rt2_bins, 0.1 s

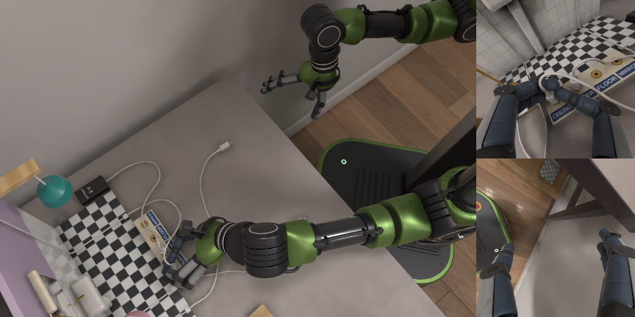R 375 -61 737, 43 18 -88, 90 -14 41, 126, tips 0 -75 146, 12 74 147, -12 74 147. L 558 404 817, 73 47 -50, 29 -87 -40, 0, tips 0 7 128, 12 -4 129, -12 -17 132. Camera 379 499 1684, 9 -37 -92, -98 -20 -2

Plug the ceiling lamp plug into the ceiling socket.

0 128 128 128 128 128 128 0 128 128 128 128 128 128 128 128 128 128 129 128 128 128 128 243 128 129 128 128 127 128 128 127 128
